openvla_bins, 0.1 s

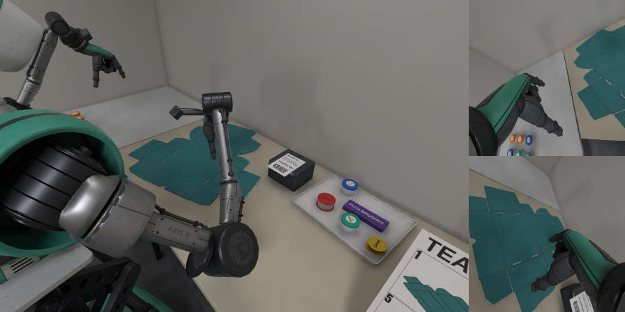R -73 -37 785, 0 78 62, -17 -61 77, 71, tips 15 -12 123, 16 105 124, 6 44 74, -10 40 66, -21 39 60. L -463 -285 913, 2 82 57, -51 49 -70, 72, tips 15 12 123, 15 -105 124, 6 -44 75, -10 -40 66, -21 -39 60. Base. Camera 576, -2 -82 -57

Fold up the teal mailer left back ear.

123 132 138 127 117 119 182 128 131 129 128 127 128 128 128 128 128 128 128 128 128 128 136 135 136 127 141 135 186 128 128 128 128 131 128 128 128 128 128 128 128 128 128 128 128 128 128
